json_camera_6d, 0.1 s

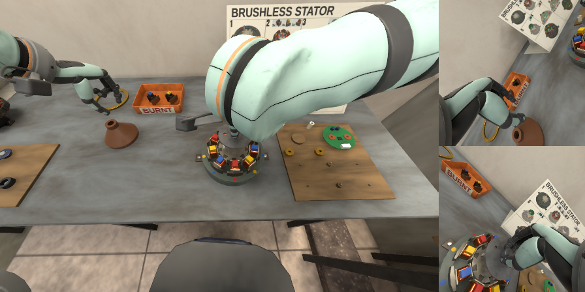R 35 -37 333, 2 54 84, 11 -84 53, 12, tips 14 27 104, 20 51 105, 5 52 105. L -249 -96 340, 2 54 84, -32 80 -51, 16, tips 13 -19 104, 13 -59 105, 6 -36 62. Base. Head 3 41. Camera 1231, -1 -54 -84
{"right": {"position": [0.035, -0.037, 0.333], "rotation": [-0.993, -0.086, 0.079, 0.115, -0.838, 0.534], "gripper": 0.012, "thumb": [0.014, 0.027, 0.104], "index": [0.020, 0.051, 0.105], "middle": [0.005, 0.052, 0.105]}, "left": {"position": [-0.249, -0.096, 0.340], "rotation": [0.948, 0.258, -0.184, -0.316, 0.798, -0.513], "gripper": 0.016, "thumb": [0.013, -0.019, 0.104], "index": [0.013, -0.059, 0.105], "middle": [0.006, -0.036, 0.062]}, "base": [0.000, 0.000, 0.000], "head": [0.059, 0.721]}

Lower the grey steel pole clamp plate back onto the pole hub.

{"right": {"position": [0.035, -0.036, 0.333], "rotation": [-0.995, -0.066, 0.078, 0.097, -0.839, 0.536], "gripper": 0.000, "thumb": [0.016, 0.043, 0.099], "index": [0.018, 0.042, 0.102], "middle": [0.005, 0.046, 0.103]}, "left": {"position": [-0.249, -0.096, 0.340], "rotation": [0.949, 0.258, -0.184, -0.316, 0.798, -0.513], "gripper": 0.016, "thumb": [0.014, -0.019, 0.104], "index": [0.013, -0.059, 0.105], "middle": [0.005, -0.037, 0.062]}, "base": [0.000, 0.000, 0.000], "head": [0.059, 0.722]}
